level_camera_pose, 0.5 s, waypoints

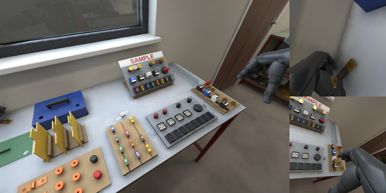R 335 228 292, 0 100 0, 0 0 100, 96, tips 15 -12 123, 21 106 124, 4 106 125, -13 107 122, -28 104 102. L -739 496 355, -38 93 1, -3 0 -100, 17, tips 17 -25 107, 17 -69 107, 6 -44 74, -10 -40 66, -21 -40 60. Base. Head 0 40. Camera 511, 0 68 73, 100 0 0
R584557323500600500500500600096t500500500i500500500m500500500r500500500l500500500 L315624339462593501497500400017t500500500i500500500m500500500r500500500l500500500 B500500500 E500500

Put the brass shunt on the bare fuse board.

L315627339462593501497500400017m500500499
